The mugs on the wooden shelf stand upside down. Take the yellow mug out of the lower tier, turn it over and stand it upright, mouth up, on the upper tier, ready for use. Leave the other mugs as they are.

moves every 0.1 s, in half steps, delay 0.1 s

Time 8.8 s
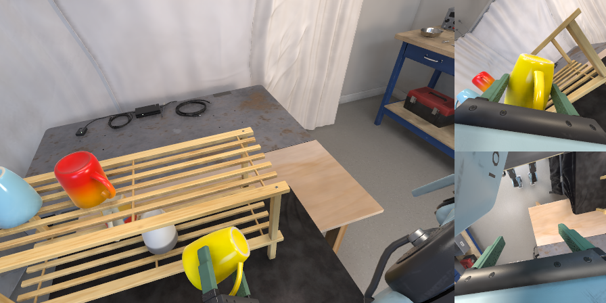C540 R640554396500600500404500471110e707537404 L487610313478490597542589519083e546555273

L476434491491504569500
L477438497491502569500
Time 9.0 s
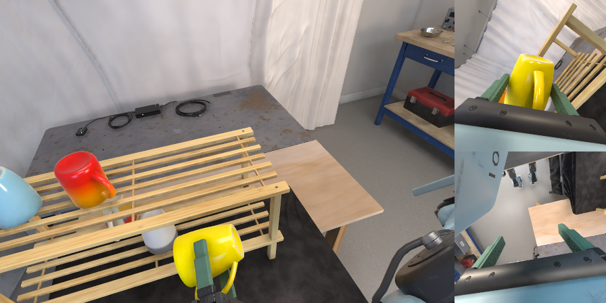C540 R640554396500600500404500471110e707537404 L485603312483488598518597515083e547555272

L479442503491502569500
L483446510490502568500
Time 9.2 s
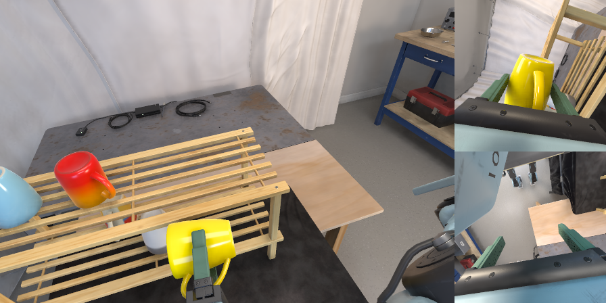C540 R640554396500600500404500471110e707537404 L482597313487488598492599511083e548555271

L485450518490502568500
L489454525490502568500
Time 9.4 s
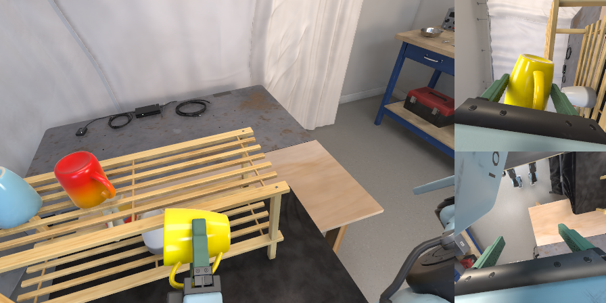C540 R640554396500600500404500471110e707536404 L480592314491489599467594507083e548555272

L490460531490502568500
L495466540490504568500
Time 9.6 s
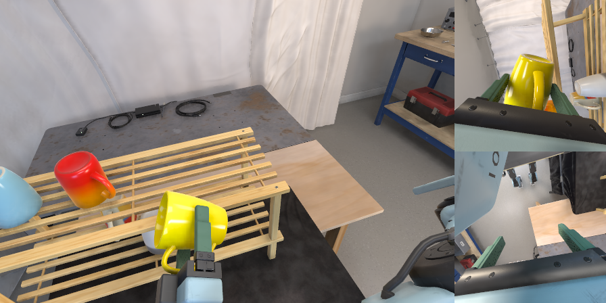C540 R640554396500600500404500471110e707536404 L479587318495491600444583504083e548554272

L502470547490504568500
L507476556493504568500
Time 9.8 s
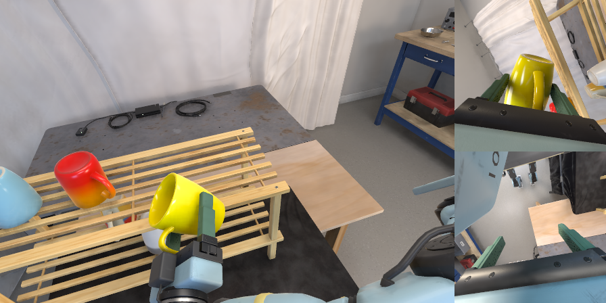C540 R640554396500600500404500471110e707536404 L479584323499495600425566503083e549553273

L512484562495506567500
L517494571495508565500
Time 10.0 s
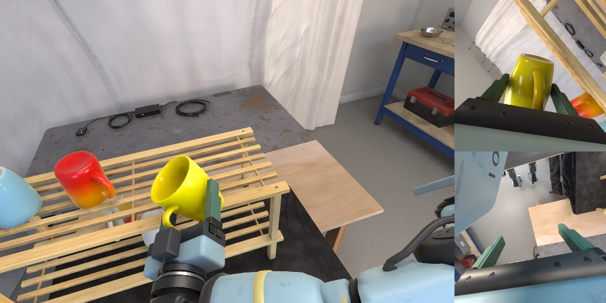C540 R640554396500600500404500471110e707536404 L480583330503497600410544504083e549552274

L523502577497508559500
L525508573501506550500
